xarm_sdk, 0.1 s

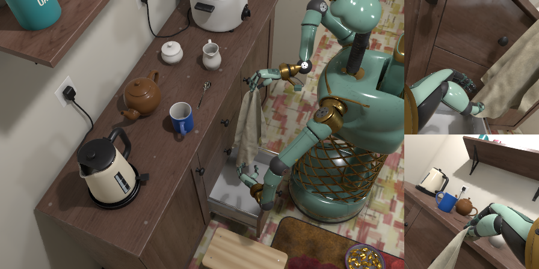R 365 144 855, 48 49 -73, 76 19 62, 0, tips 12 34 106, 17 41 105, 2 39 106. L 325 279 515, 19 -93 -30, -98 -20 0, 35, tips 13 -16 104, 18 -63 105, 3 -63 105. Camera 16 1059 2068, 30 -46 -84, -90 -42 -10
right.set_servo_cartesian([365.3, 144.3, 855.5, 139.6, -16.6, 117.4])
right.set_gripper_position(0)
right.move_thumb(11.5, 33.8, 105.9)
right.move_index(17.3, 40.7, 105.0)
right.move_middle(2.5, 39.2, 106.4)
left.set_servo_cartesian([324.6, 278.9, 514.6, -179.8, -72.4, -78.9])
left.set_gripper_position(369)
left.move_thumb(12.9, -15.8, 104.1)
left.move_index(17.8, -63.3, 105.3)
left.move_middle(3.4, -63.4, 105.2)

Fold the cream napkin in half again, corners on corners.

right.set_servo_cartesian([365.8, 144.1, 861.7, 137.8, -16.9, 118.5])
right.move_thumb(13.8, 48.9, 101.2)
right.move_index(16.5, 31.6, 101.4)
right.move_middle(3.6, 34.0, 103.6)
left.set_servo_cartesian([323.7, 277.1, 507.1, -179.9, -72.4, -78.4])
left.set_gripper_position(372)
left.move_thumb(13.0, -15.5, 104.1)
left.move_index(17.8, -62.8, 105.1)
left.move_middle(3.4, -63.9, 105.0)
